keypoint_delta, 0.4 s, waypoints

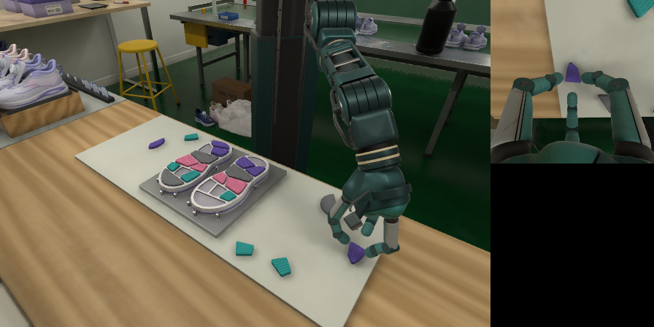R 199 427 356, 0 100 1, -35 0 94, 35, tips 0 -26 152, 22 13 153, -22 13 152. Base. Camera 1300, -1 59 81, 100 1 0

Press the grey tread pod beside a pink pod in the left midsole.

R498510501502499494499500503t500500500i500500499m500500500 B500500500
